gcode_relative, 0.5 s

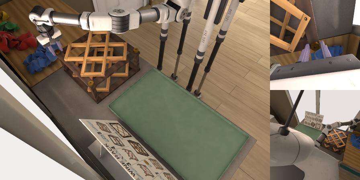R 822 -332 176, 0 0 -100, 100 0 0, 35. Base. Camera 1024 527 934, -35 -41 -84, -72 70 -4

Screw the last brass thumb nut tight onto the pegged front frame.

G91 G1 X0.1 Y0.4 Z-0.2 A-0.1 B0.0 C-0.3 S0.2
